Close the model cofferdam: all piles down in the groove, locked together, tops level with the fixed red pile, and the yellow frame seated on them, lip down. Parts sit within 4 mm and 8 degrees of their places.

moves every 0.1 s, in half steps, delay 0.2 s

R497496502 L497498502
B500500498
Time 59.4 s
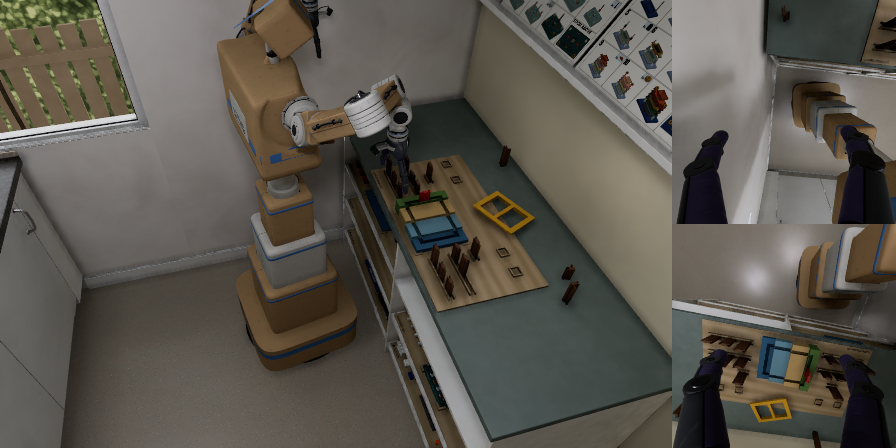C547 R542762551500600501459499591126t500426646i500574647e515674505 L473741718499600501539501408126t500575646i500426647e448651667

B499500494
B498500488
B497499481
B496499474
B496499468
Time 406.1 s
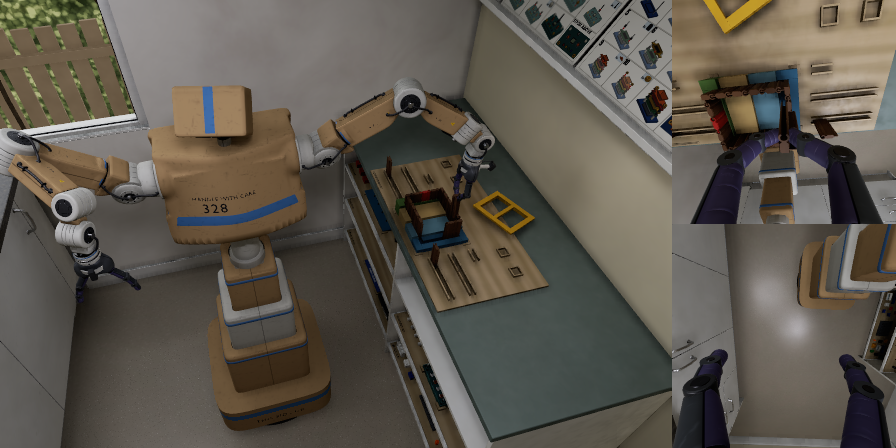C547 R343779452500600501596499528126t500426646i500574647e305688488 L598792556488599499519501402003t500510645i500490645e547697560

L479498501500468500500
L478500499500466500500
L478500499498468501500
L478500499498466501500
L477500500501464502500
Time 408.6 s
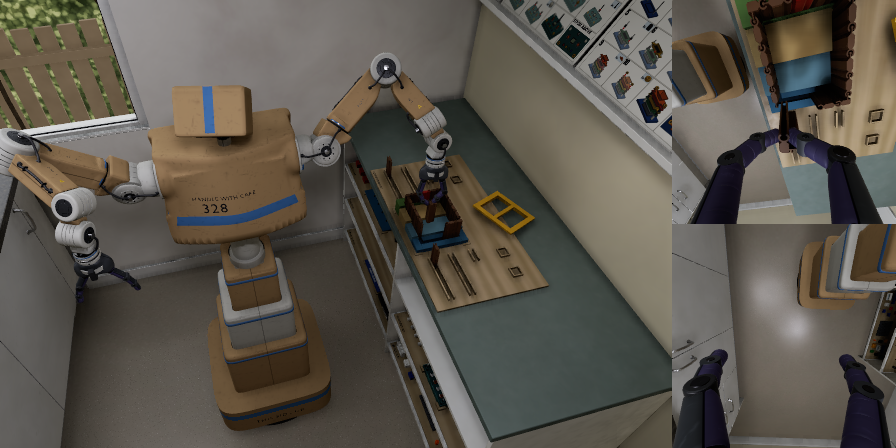C547 R342779452500600501596499528126t500426646i500574647e305688487 L575796554500599485599501511003t500510645i500490645e532693588

L494500501500490500500
L497498502
hold
hold
hold
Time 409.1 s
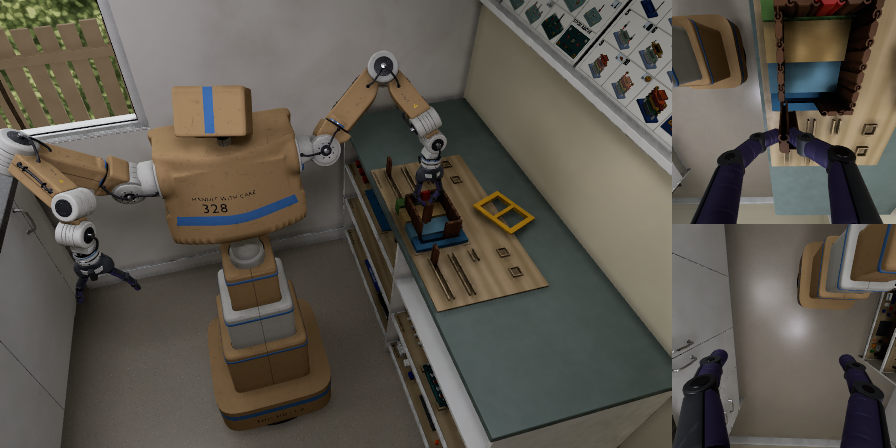C547 R342779452500600501596499528126t500426646i500574647e305688487 L573796554502599485597502526003t500510645i500490645e531693590

Lt500482490i500526485
hold
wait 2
L496500498497500499500
L496504493495502499500
L495504491
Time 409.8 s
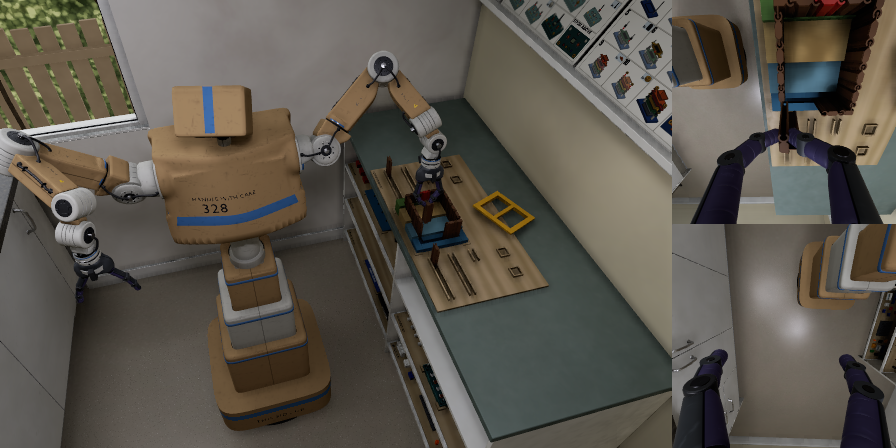C547 R342779452500600501596499528126t500426646i500574647e305688487 L573796554502599485597502526003t500510644i500490645e531693590

L496504493
L497500495
L497498499
hold
hold
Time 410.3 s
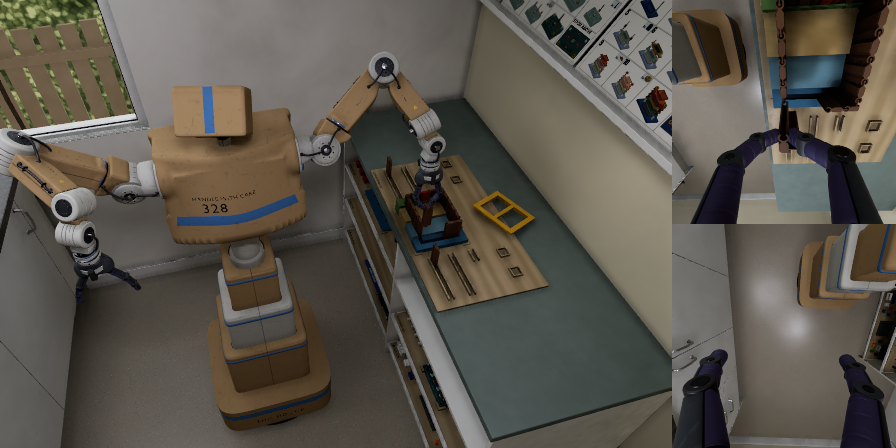C547 R342779452500600501596499528126t500426646i500574647e305688487 L573797552502598483597502525003t500510644i500490645e532695591

hold
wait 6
L498498501497500502500
L498498501498502504500
hold
L499498503498500501500
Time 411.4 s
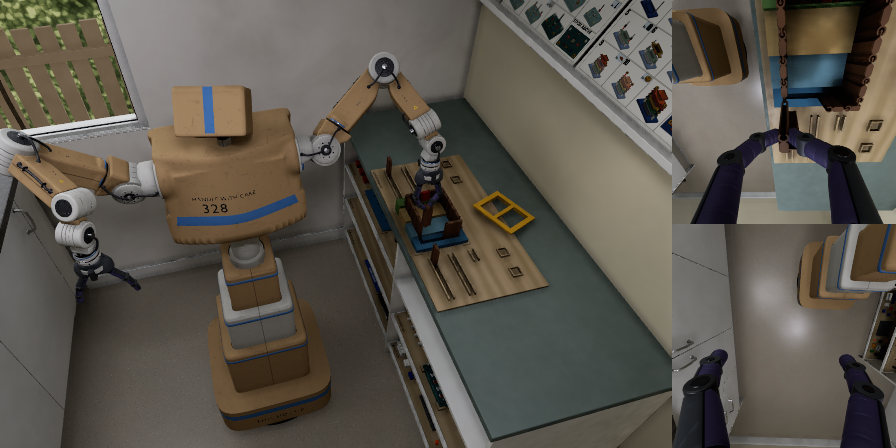C547 R342779452500600501596499528126t500426646i500574647e305688487 L572797552501598481597503525003t500510644i500490645e532695591

hold
hold
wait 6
L497496502502500499500
hold
L498498501
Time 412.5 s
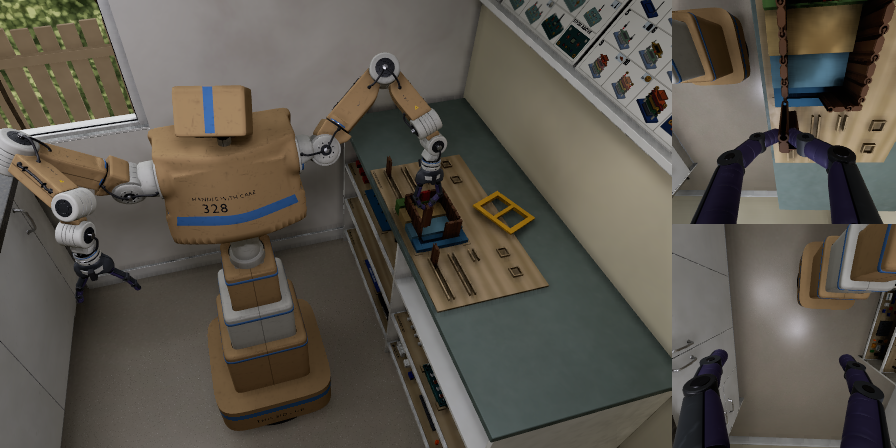C547 R342779452500600500596499528126t500426646i500574647e305688487 L573798552500598481597504524003t500510644i500490645e532695591

L498500501
hold
L498500504
L498500504
L498502501
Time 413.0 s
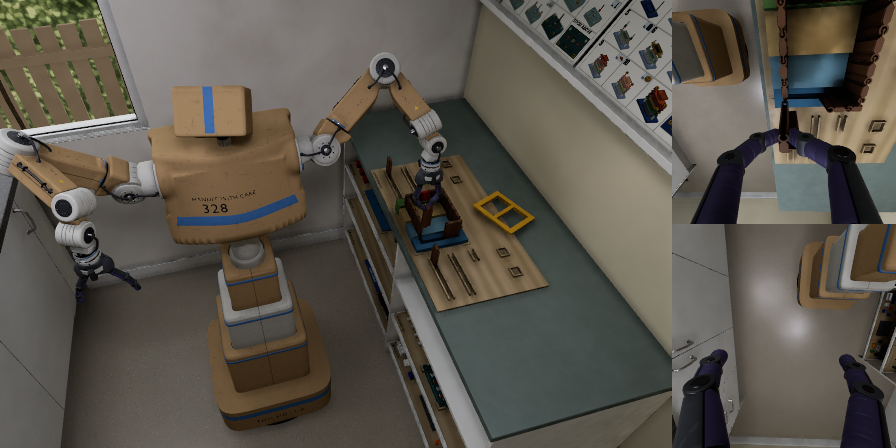C547 R342779452500600501596499528126t500426646i500574647e305688487 L572798552501598482597504524003t500510644i500490645e532695591

L498504501
L498504501
L498506501
L498508504
L498508504
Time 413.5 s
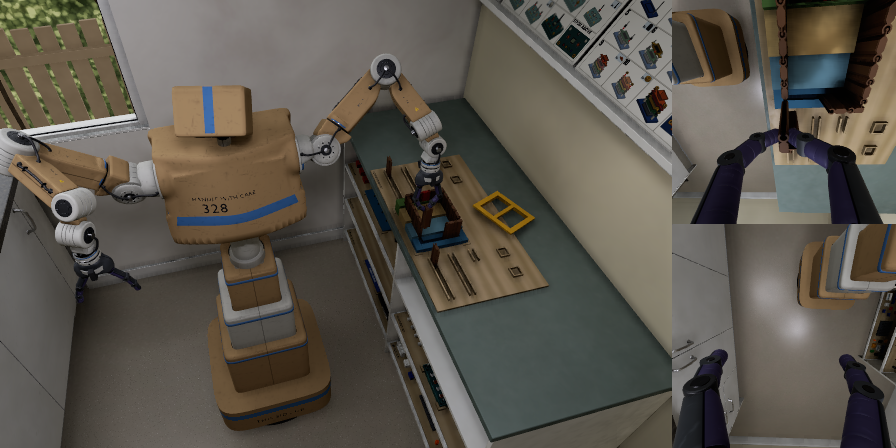C547 R342779452500600501596499528126t500426646i500574647e305688487 L572799552501598482597504524003t500510644i500490645e533696591

L498508501
L498508501
L498508501
L498508501
L498508501
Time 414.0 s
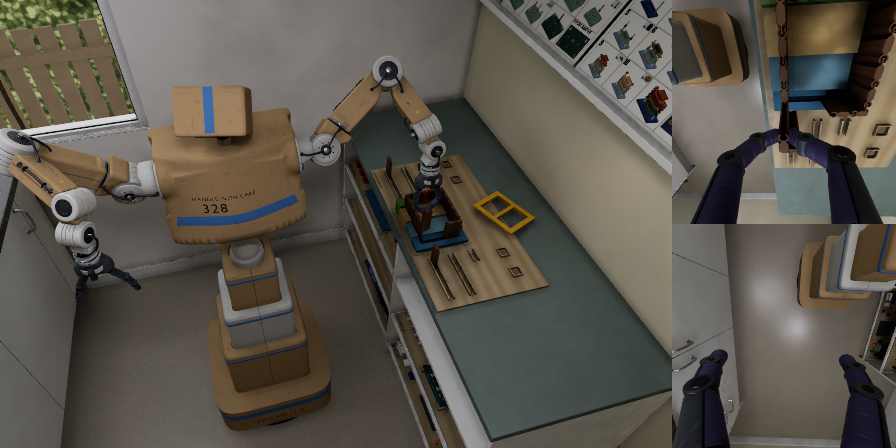C547 R342779452500600501596499528126t500426646i500574647e305688487 L572802552501598482597504524003t500510644i500490645e534698591

L498508501
L497508502
L498510504
L498510504
L498508501
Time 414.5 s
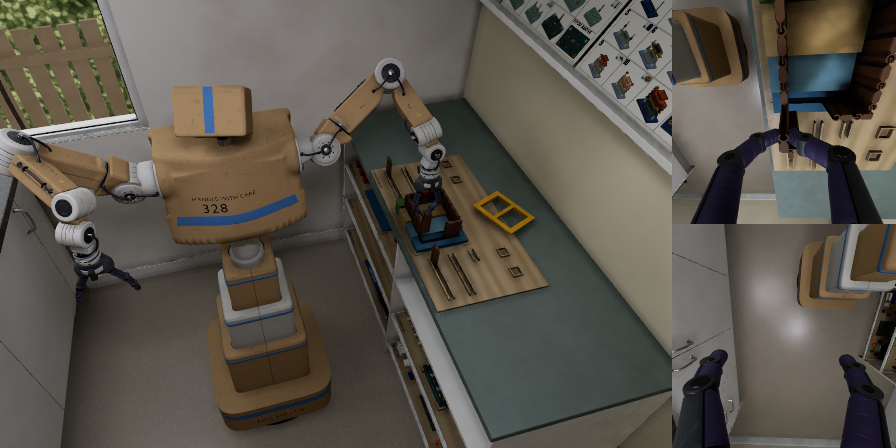C547 R342779452500600501596499528126t500426646i500574647e305688487 L573805552501598482597504524003t500510644i500490645e536699591

L498508501
L497508502
L497508502
L497508502
L499510503
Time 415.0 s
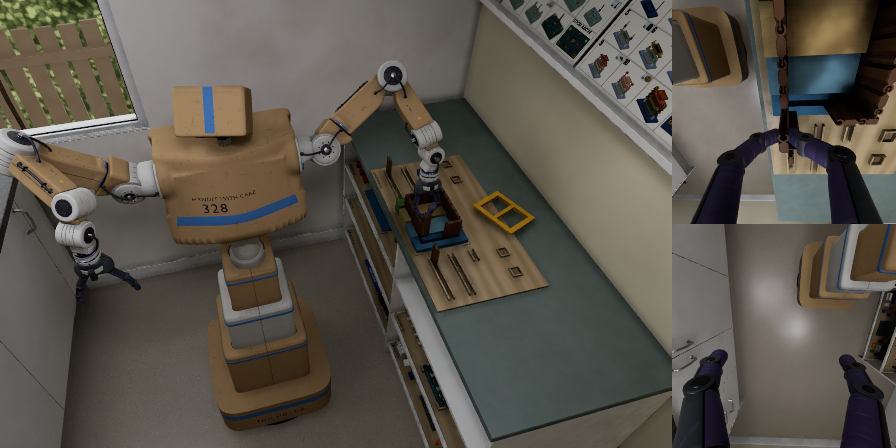C547 R342779452500600501596499528126t500426646i500574647e305688487 L572809552501598482597504524003t500510644i500490645e537701591

L499510503
L498508501
L498508501
L497508502
L497508502
